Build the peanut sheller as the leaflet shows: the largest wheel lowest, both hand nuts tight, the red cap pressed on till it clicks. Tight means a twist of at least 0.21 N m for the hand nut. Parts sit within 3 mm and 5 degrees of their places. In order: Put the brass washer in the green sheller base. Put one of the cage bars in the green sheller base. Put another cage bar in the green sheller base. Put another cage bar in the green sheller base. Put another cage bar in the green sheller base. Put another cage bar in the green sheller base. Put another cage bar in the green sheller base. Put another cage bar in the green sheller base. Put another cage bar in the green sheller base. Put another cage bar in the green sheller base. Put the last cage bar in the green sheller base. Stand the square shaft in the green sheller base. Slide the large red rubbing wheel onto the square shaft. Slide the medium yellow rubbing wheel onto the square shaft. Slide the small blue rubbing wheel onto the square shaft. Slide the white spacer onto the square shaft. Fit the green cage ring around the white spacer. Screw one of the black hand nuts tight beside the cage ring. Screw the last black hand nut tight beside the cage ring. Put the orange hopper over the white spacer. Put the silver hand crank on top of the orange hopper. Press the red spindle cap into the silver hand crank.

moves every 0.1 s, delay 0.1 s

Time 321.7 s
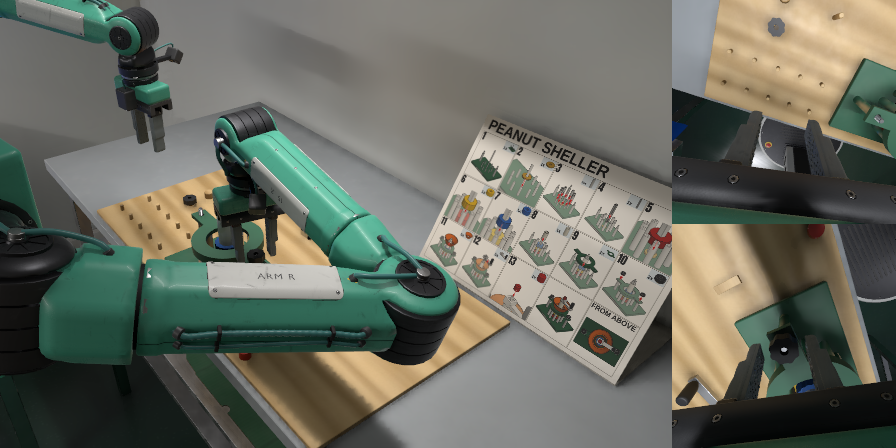C533 R469649456501600500411501455042e520613381 L413631521500600500574500433044e323560539

R499499499500470500500
R500499498500469500500
R500499499500469500500
R500500499500476500500
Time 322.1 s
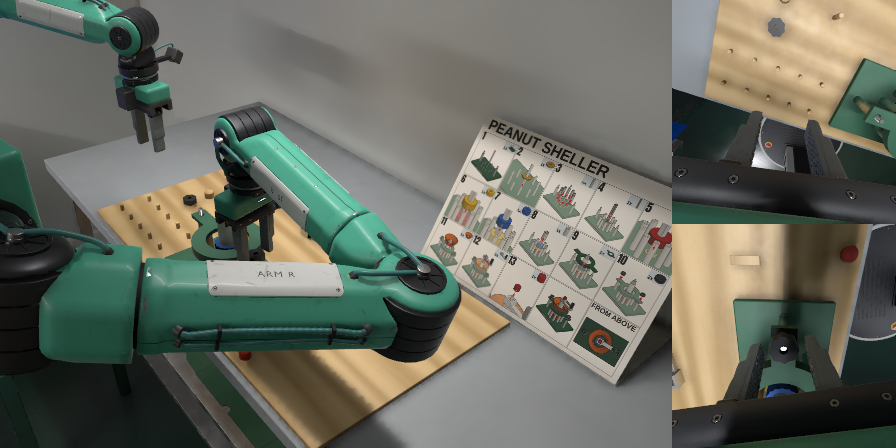C533 R469649456501600500440500420042e520612381 L413631521500600500574500433044e323560539

R499500499500488500500
hold
hold
R500499499
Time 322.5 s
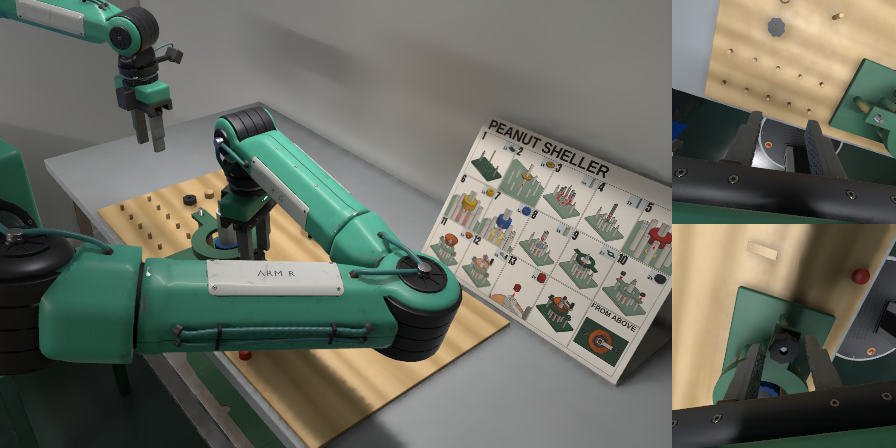C533 R469649456501600500460500409042e521612381 L413631521500600500574500433044e323560539

hold
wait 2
R500499499500500500496
hold
R499499499501500500496
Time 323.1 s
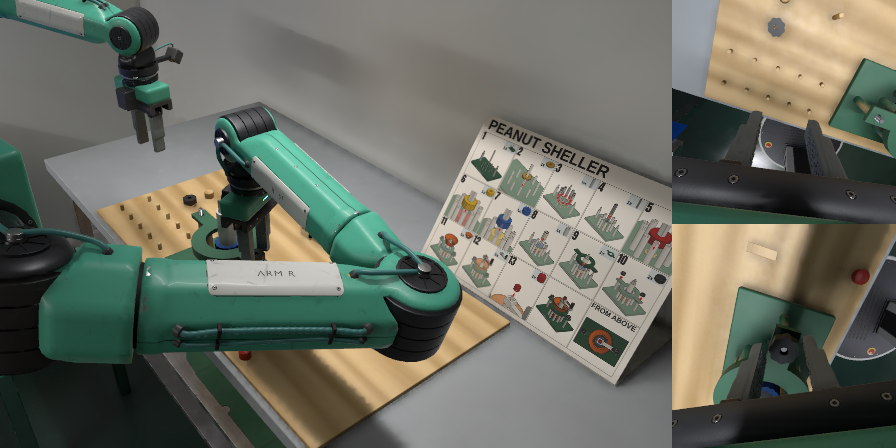C533 R469649456501600500459500409038e521612381 L413631521500600500574500433044e323560539

hold
R500500499500500500496
R500500499
R499499499500500500496
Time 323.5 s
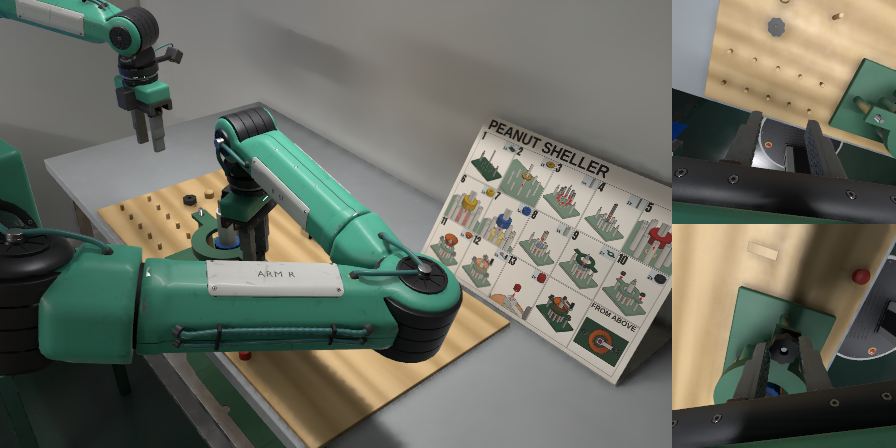C533 R469649456500600501459501409030e521612381 L413631521500600500574500433044e323560539

R499499499
R499499499500500500496
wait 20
R500499499500509500500
R499499499500525500500
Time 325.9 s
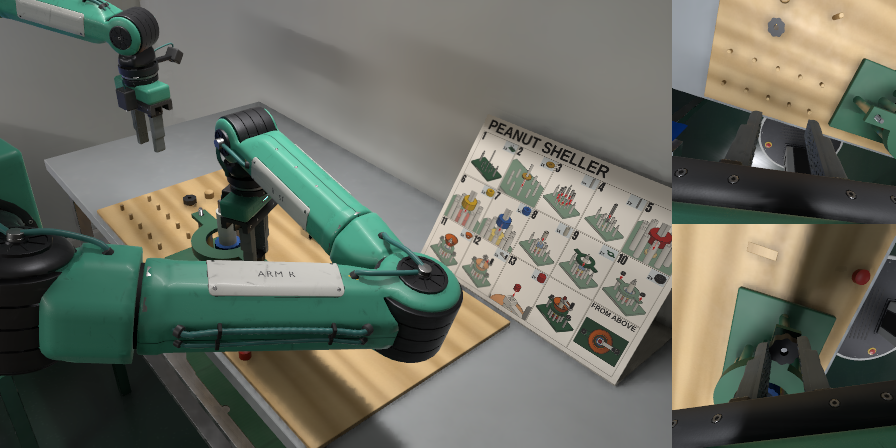C533 R469649456501600500458501409027e521612381 L413631521500600500574500433044e323560539

R499499499500536500500
R499499499500540500500
R500499499500540500500
R500499499500540500500
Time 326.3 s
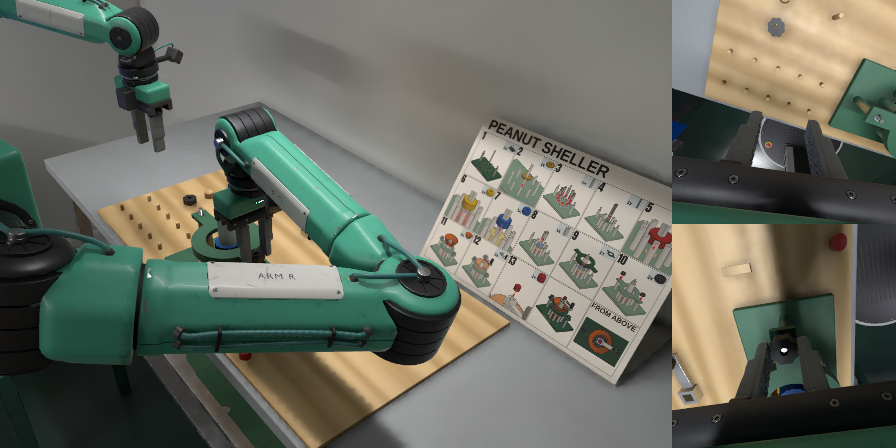C533 R469649456501600500418501443027e520613381 L413631521500600500574500433044e323560539

R500499499500540500500
R500499499501540500500
R500499499501540500500
R500499499500540500500
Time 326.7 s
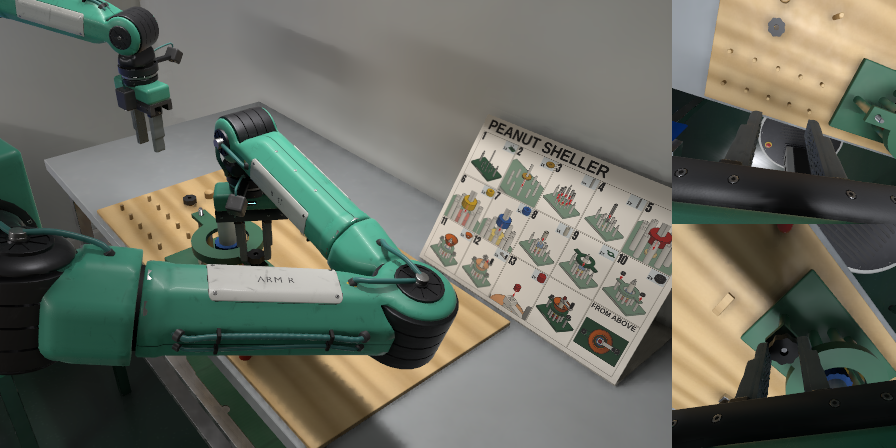C533 R469649456501600500400501491027e520615381 L413631521500600500574500433044e323560539

R500499499500540500500
R500499499500540500500
R500499499500540500500
R499499499501540500500
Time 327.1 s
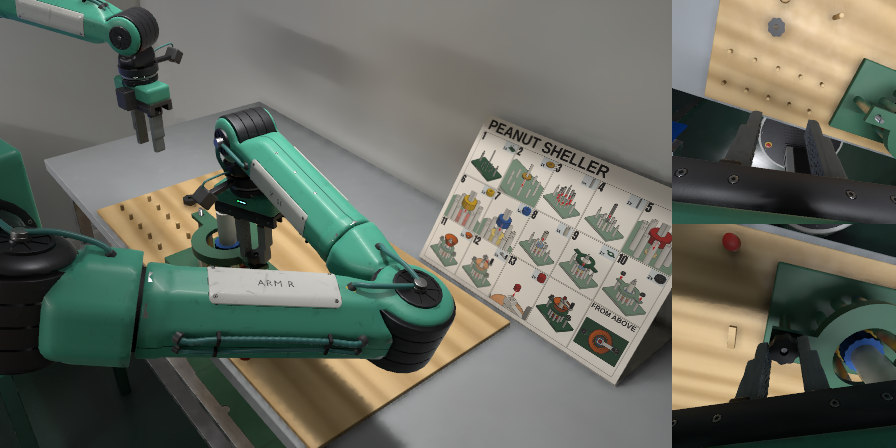C533 R469649456500600500413500549027e519617382 L413631521500600500574500433044e323560539

R499499499501540500500
R499499499500540500500
R500499499500540500500
R500499499500540500500
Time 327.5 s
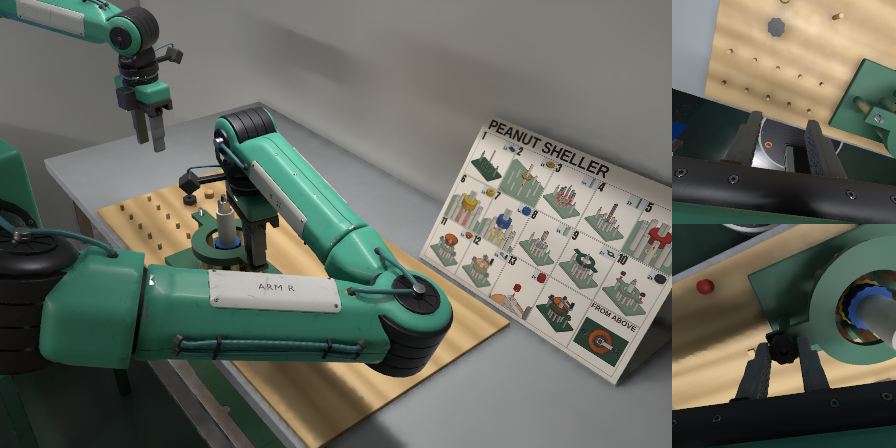C533 R469649456500600500462500592027e519619382 L413631521500600500574500433044e323560539

R500499499500540500500
R499499500501540500500
R499499500500540500500
R499499500500531500500
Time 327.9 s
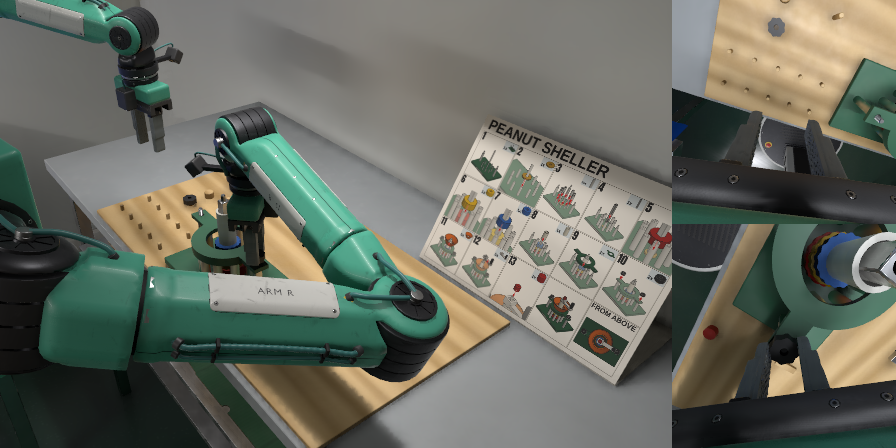C533 R469649456500600500521500598027e518621383 L413631521500600500574500433044e323560539

R499499499501516500500
hold
hold
R499499499500500500515
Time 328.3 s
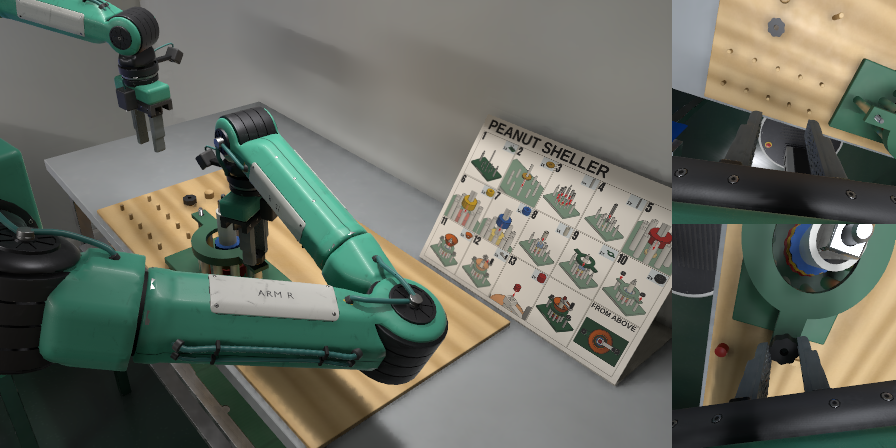C533 R469649456500600500541500591027e518622383 L413631521500600500574500433044e323560539

hold
hold
hold
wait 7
R500499499500493500500
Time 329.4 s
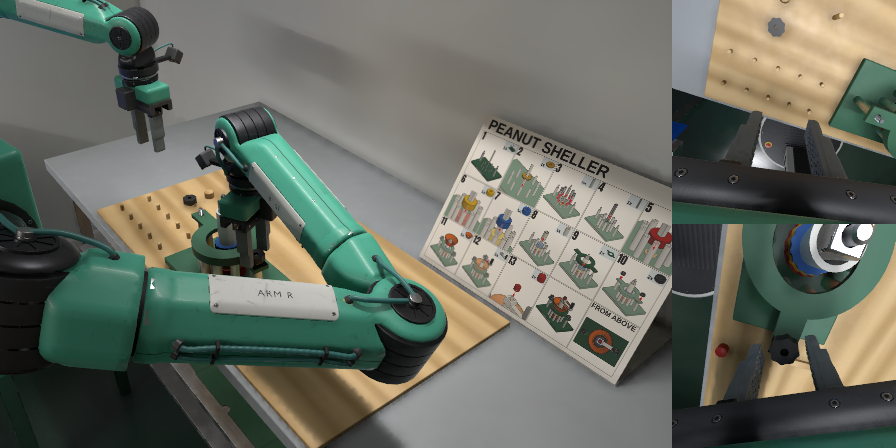C533 R468649456500600500541500591042e517622383 L413631521500600500574500433044e323560539

R500499499500481500500
R500499499500472500500
R500499499500469500500
R500499499500469500500
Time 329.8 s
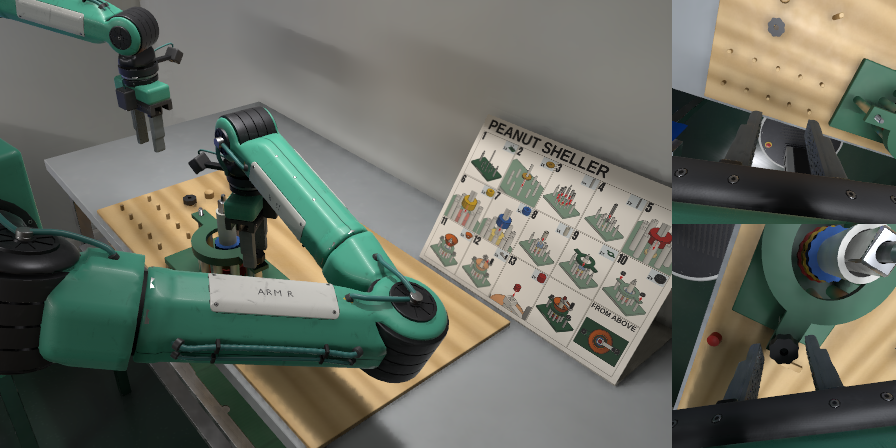C533 R469649456500600500518500598042e518621383 L413631521500600500574500433044e323560539

R500499499500469500500
R500500499501469500500
R500500499501469500500
R499499499500469500500
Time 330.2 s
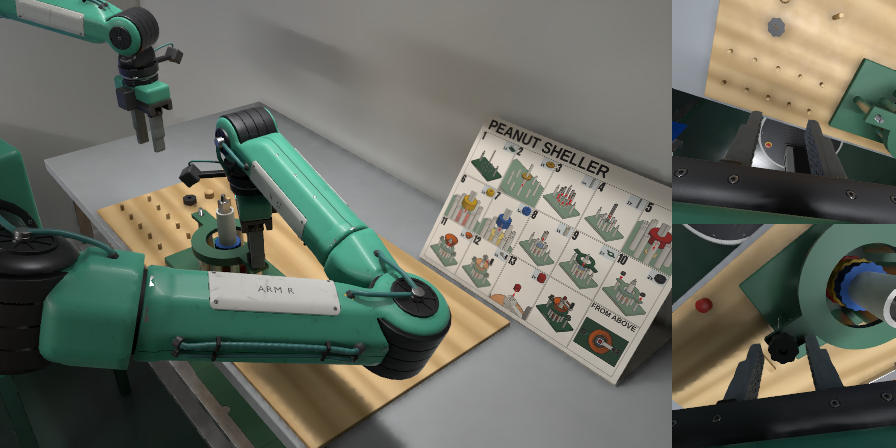C533 R469649456500600500472500596042e518620382 L413631521500600500574500433044e323560539

R499499499500469500500
R499499499500469500500
R500499498500469499500
R500499498500469499500
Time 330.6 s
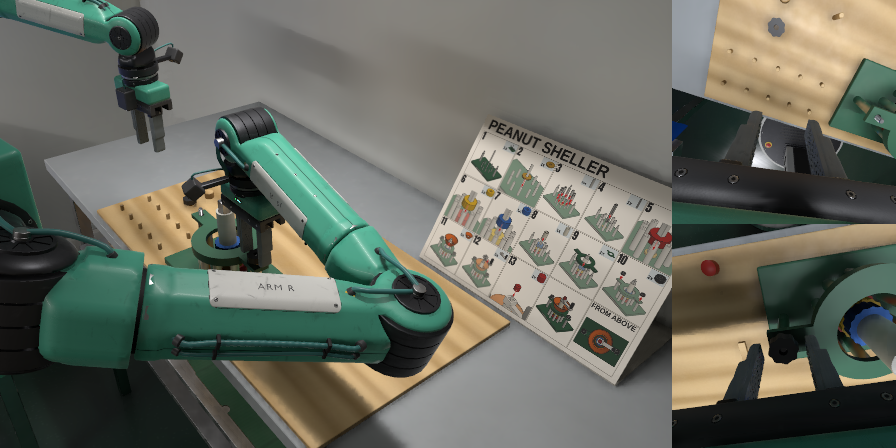C533 R469649456500600500432500573042e519618382 L413631521500600500574500433044e323560539

R500499499500469500500
R500499499500469500500
R500499499500469500500
R499499499500469500500
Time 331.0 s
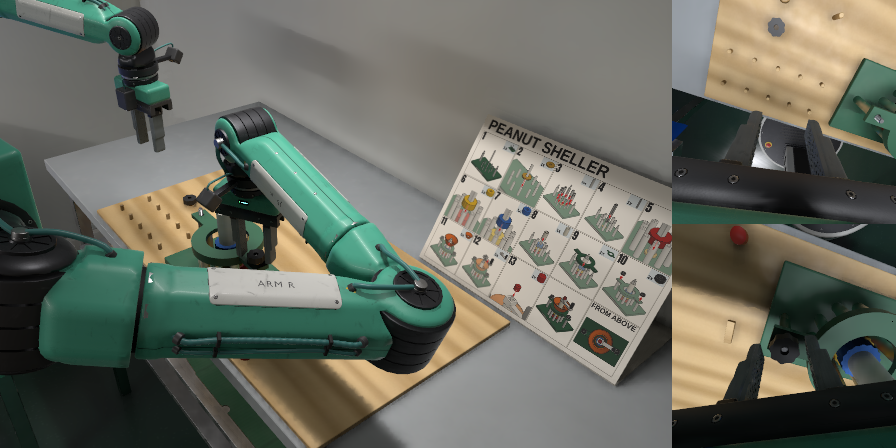C533 R469649456501600500406501534042e519617382 L413631521500600500574500433044e323560539

R499499500500469500500
R499500500500470500500
R499500499500469500500
R499499499500469500500
